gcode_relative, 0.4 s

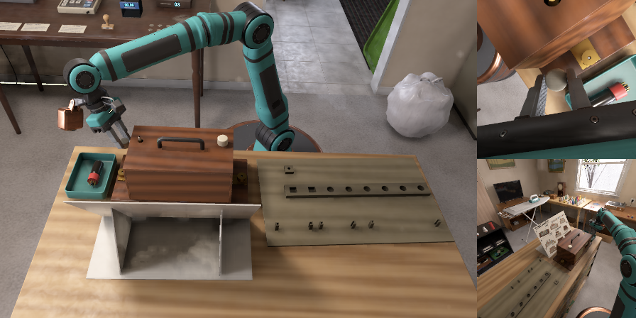R 433 -573 108, 18 36 -92, 89 -45 0, 28. Camera 1329 -367 954, -68 11 -72, 11 99 5

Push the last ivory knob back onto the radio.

G91 G1 X26.8 Y18.5 Z64.0 A0.0 B0.0 C0.0 S18.3
